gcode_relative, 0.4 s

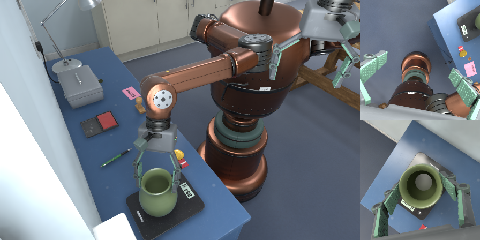R 773 -245 154, 34 3 -94, 7 -100 0, 92. L 561 89 418, 0 0 -100, 0 -100 0, 138. Camera 1134 -84 765, -71 -18 -68, -24 97 0

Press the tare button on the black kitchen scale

T1 G91 G1 X0.0 Y0.0 Z0.0 A0.0 B0.0 C0.0 S106.0
